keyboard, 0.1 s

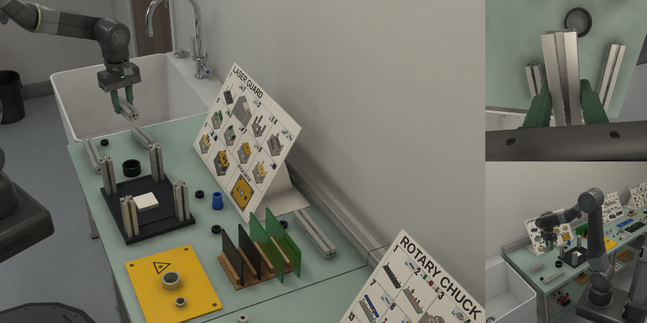R -355 855 1522, 1 100 0, -81 1 -58, 30. Base. Camera 1923, -1 57 82, 100 1 0

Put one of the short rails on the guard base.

> d6 f1 s14 q4 x30
